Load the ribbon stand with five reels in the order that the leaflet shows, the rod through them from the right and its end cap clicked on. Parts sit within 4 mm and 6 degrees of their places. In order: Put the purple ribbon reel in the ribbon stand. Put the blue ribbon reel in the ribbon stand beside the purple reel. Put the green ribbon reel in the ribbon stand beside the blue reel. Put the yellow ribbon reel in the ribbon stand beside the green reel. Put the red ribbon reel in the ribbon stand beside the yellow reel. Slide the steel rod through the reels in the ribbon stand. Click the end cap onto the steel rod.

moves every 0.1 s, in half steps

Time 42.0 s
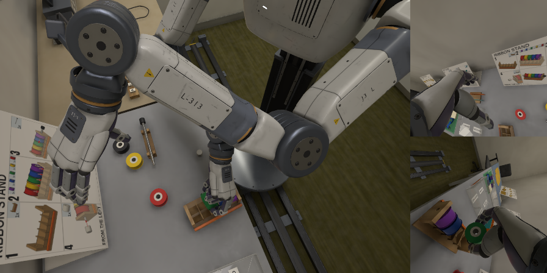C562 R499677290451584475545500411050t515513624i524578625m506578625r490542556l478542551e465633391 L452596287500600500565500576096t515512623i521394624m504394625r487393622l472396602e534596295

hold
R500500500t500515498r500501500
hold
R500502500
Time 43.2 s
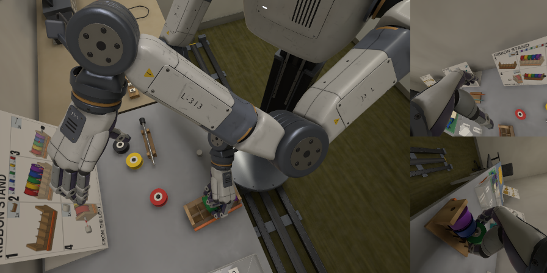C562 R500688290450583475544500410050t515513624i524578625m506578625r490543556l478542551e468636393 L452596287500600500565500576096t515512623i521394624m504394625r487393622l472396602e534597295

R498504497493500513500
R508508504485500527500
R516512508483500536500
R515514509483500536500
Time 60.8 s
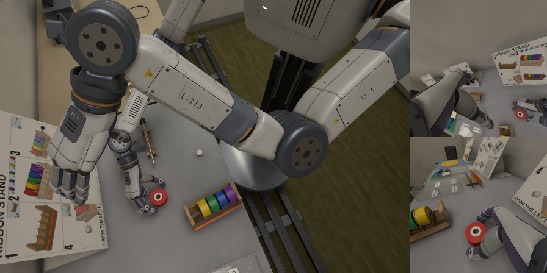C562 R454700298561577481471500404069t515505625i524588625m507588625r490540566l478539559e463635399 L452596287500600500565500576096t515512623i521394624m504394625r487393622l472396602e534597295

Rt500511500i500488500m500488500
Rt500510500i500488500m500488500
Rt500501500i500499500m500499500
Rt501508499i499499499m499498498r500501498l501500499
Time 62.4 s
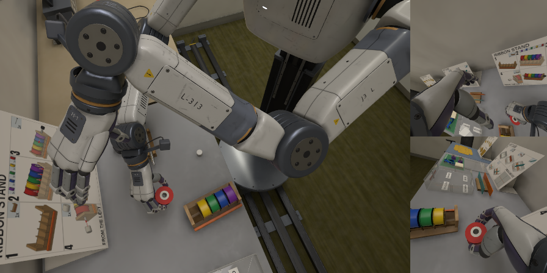C562 R463684295530595497490500400050t515513624i524578625m506578625r490541557l479541552e454628402 L452596287500600500565500576096t515512623i521394624m504394625r487393622l472396602e534597295

R530476487503482536500
R531480488501482534500r500501499
R533480487500482536500
R534484489498482537500
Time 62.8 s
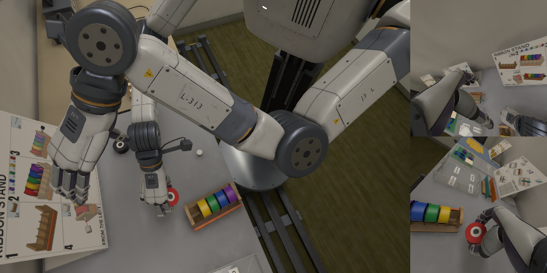C562 R468680292505600500502500400050t515513624i524578625m506578625r490542556l478542551e454627398 L452596287500600500565500576096t515512623i521394624m504394625r487393622l472396602e534597295

R533486490498482537500
R533486490497482535500
R533488490495484536500
R533492490495484536500
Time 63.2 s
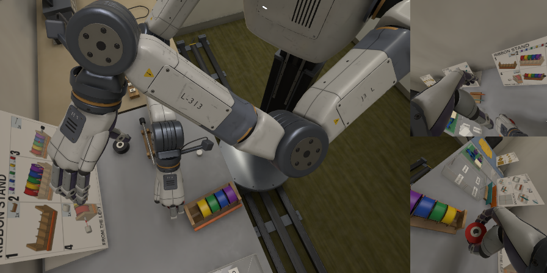C562 R473677290480598497514500401050t515513624i524578625m506578625r490542556l478542551e455627395 L452596287500600500565500576096t515512623i521394624m504394625r487393622l472396602e534597295

R533494490494482535500
R530494490493482536500
R531496491490482536500
R532500493490482536500
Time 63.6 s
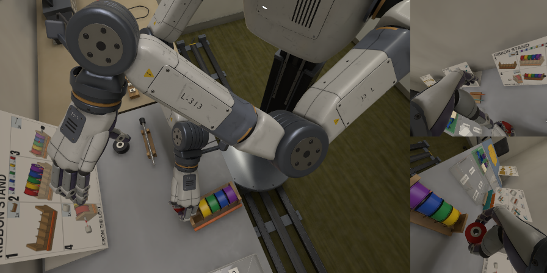C562 R479675288458590489526500403050t515513624i524578625m506578625r490542556l478542551e458629392 L452596287500600500565500576096t515512623i521394624m504394625r487393622l472396602e534597295

R531502494489482534500
R529506492489482534500
R529508492487482533500
R529512492487484533500
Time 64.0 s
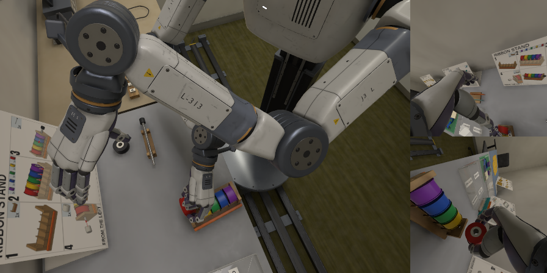C562 R484676286440576475538500408050t515513624i524578625m506578625r490542556l478542551e462632391 L452596287500600500565500576096t515512623i521394624m504394625r487393622l472396602e534597295

R524512494488486527500
R519510495490490520500
R510506497494494512500
hold
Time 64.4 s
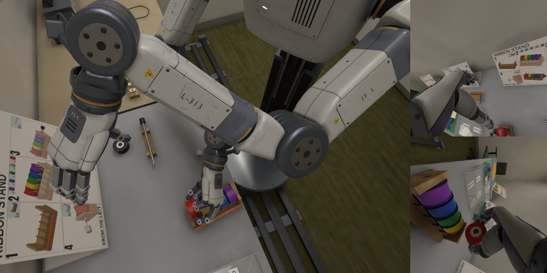C562 R488677284432565466545500410050t515513624i524578625m506578625r490542556l478542551e465634391 L452596287500600500565500576096t515512623i521394624m504394625r487393622l472396602e534597295

hold
hold
hold
R500510500497500502500
R500520500496500505500e507504499
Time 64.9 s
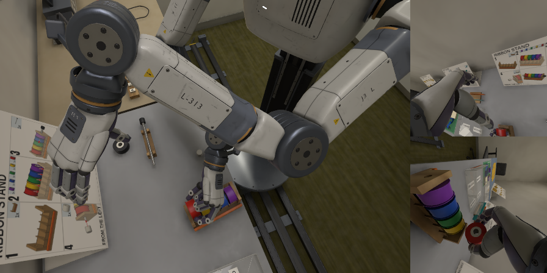C562 R488679284431563465545500411050t515513624i524578625m506578625r490542556l478542551e466634391 L452596287500600500565500576096t515512623i521394624m504394625r487393622l472396602e534597295

R504524502
R504518502
R504524502
R500530500
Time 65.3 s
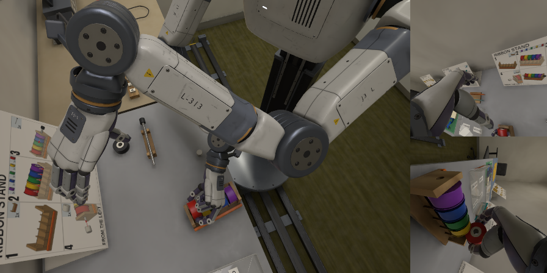C562 R488683285430562465545500411050t515513624i524578625m506578625r490542556l478542551e467635391 L452596287500600500565500576096t515512623i521394624m504394625r487393622l472396602e534597295

R496532498
R492526496
R493520498
R496516498
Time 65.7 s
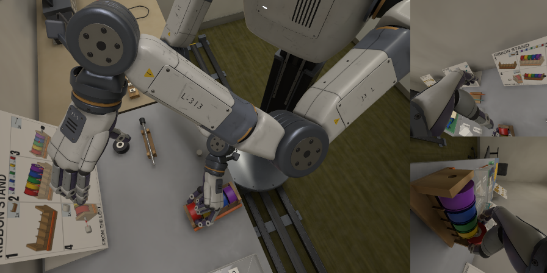C562 R487688284430562465545500411050t515513624i524578625m506578625r490542556l478542551e469636391 L452596287500600500565500576096t515512623i521394624m504394625r487393622l472396602e534596295

R499516498
R499516498
R500522500
R500524500
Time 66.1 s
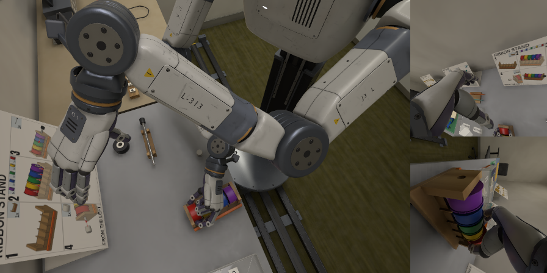C562 R487692284430562465545500411050t515513624i524578625m506578625r490542556l478542551e470637391 L452596287500600500565500576096t515512623i521394624m504394625r487393622l472396602e534597295

R500518500
hold
hold
Rt501511499i499494500m500494500
Rt500504500i500498500m500498500
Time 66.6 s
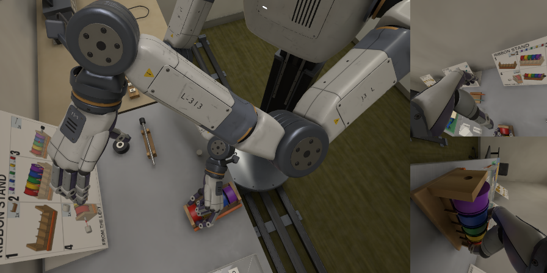C562 R488693284430562465545500411050t515513624i524578625m506578625r490542556l478542551e472638391 L452596287500600500565500576096t515512623i521394624m504394625r487393622l472396602e534596295

Rt500499500i500501500m500501500
Rt500497500i500503500m500503500
Rt500495500i500505500m500505500
Rt500490500i500512500m500512500r500500503l500500503
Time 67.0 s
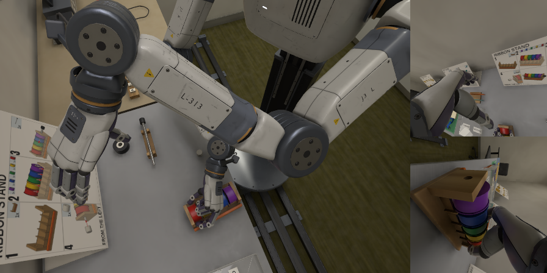C562 R487693284430562465545500411059t515509624i524582625m506582625r490542556l478542551e471638391 L452596287500600500565500576096t515512623i521394624m504394625r487393622l472396602e534597295

Rt500493500i500510500m500510500r500499504l500499503
Ri500506500m500506500r500498507l501498506
Rl500499504
Rr500500504l500500503
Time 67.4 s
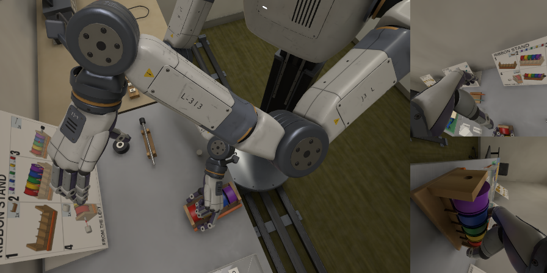C562 R487693284430562465545500411073t515503624i524590625m506590625r490540563l478540557e471638391 L452596287500600500565500576096t515512623i521394624m504394625r487393622l472396602e534597295

R500496500r500500502l500500502
R500468503500502500500r500500502
R496440508500504500500e476486501
R488428520499512498500t500501500l500500501e471486508
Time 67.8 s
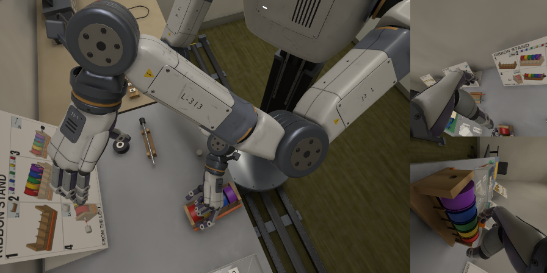C562 R487686285429562466543500410073t515503624i524590625m506590625r490540565l478540558e469637392 L452596287500600500565500576096t515512623i521394624m504394625r487393622l472396602e534596295

R474432535500522497500r500500501
R466448551504530495500
R460460559504536495500l501499501
R458472563502538493500
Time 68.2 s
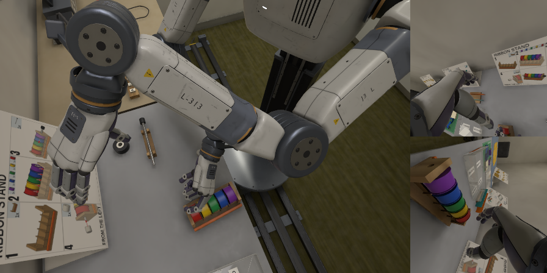C562 R480676296426565482524500403072t515503624i524590625m506590625r490540566l479539559e466636397 L452596287500600500565500576096t515512623i521394624m504394625r487393622l472396602e534597295

R457478562502538493500
R458484563502538493500
R458488563501538494500e499504528
R458490563501540494500e499504528
